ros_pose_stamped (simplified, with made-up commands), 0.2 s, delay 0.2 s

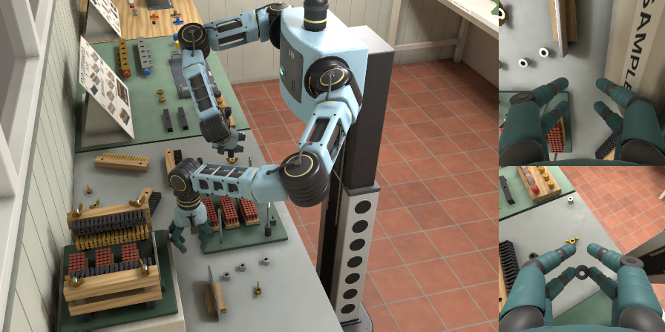R 268 -115 146, -35 -62 -70, -87 49 0, 13, tips 19 -15 131, 19 14 131, -19 16 131, -19 -15 131. L 461 264 115, 0 -1 -100, 100 -2 0, 34, tips 19 26 131, 19 -25 131, -19 -25 131, -19 25 131. Base. Camera 564 1303 1115, -20 -78 -59, -97 25 -1
right_pose: {position: {x: 0.2682, y: -0.1152, z: 0.1464}, orientation: {x: 0.468, y: -0.796, z: 0.194, w: 0.332}}
right_gripper: {position: 0.0130}
right_thumb: {thumb_x: 0.0185, thumb_y: -0.0148, thumb_z: 0.1310}
right_index: {index_x: 0.0186, index_y: 0.0144, index_z: 0.1313}
right_middle: {middle_x: -0.0186, middle_y: 0.0155, middle_z: 0.1312}
right_ring: {ring_x: -0.0186, ring_y: -0.0155, ring_z: 0.1311}
left_pose: {position: {x: 0.4612, y: 0.2645, z: 0.1153}, orientation: {x: 0.713, y: 0.701, z: -0.001, w: 0.004}}
left_gripper: {position: 0.0343}
left_thumb: {thumb_x: 0.0186, thumb_y: 0.0256, thumb_z: 0.1311}
left_index: {index_x: 0.0186, index_y: -0.0250, index_z: 0.1310}
left_middle: {middle_x: -0.0186, middle_y: -0.0254, middle_z: 0.1311}
left_ring: {ring_x: -0.0186, ring_y: 0.0251, ring_z: 0.1311}
base: {forward: 0.0000, left: 0.0000, turn_left: 0.000}

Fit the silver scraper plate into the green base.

right_pose: {position: {x: 0.3232, y: -0.0484, z: 0.1716}, orientation: {x: 0.755, y: -0.530, z: 0.317, w: 0.220}}
right_gripper: {position: 0.0127}
right_thumb: {thumb_x: 0.0185, thumb_y: -0.0145, thumb_z: 0.1314}
right_index: {index_x: 0.0186, index_y: 0.0146, index_z: 0.1314}
right_middle: {middle_x: -0.0186, middle_y: 0.0096, middle_z: 0.1292}
right_ring: {ring_x: -0.0186, ring_y: -0.0085, ring_z: 0.1291}
left_pose: {position: {x: 0.4363, y: 0.3675, z: 0.0929}, orientation: {x: 0.713, y: 0.701, z: 0.001, w: 0.001}}
left_gripper: {position: 0.0345}
left_thumb: {thumb_x: 0.0186, thumb_y: 0.0259, thumb_z: 0.1311}
left_index: {index_x: 0.0186, index_y: -0.0251, index_z: 0.1315}
left_middle: {middle_x: -0.0186, middle_y: -0.0255, middle_z: 0.1314}
left_ring: {ring_x: -0.0186, ring_y: 0.0252, ring_z: 0.1316}
base: {forward: 0.0001, left: 0.0000, turn_left: 0.000}
